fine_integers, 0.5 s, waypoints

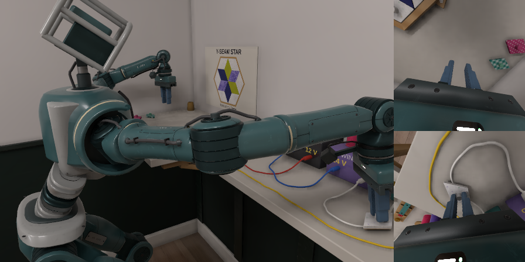R 470 -618 31, 14 -10 -98, 56 83 0, 13. L 443 390 107, 0 0 -100, -24 97 0, 26. Base. Camera -94 -894 373, 46 84 -29, 87 -49 -3
47040,-61839,3135,8634,28441,-808,1251,44345,39023,10687,3864,-31169,38,2645,0,0,0

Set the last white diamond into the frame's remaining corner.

45917,-61704,3583,8649,28452,-789,889,44358,39016,10686,3864,-31170,38,2645,-17,-13,-1
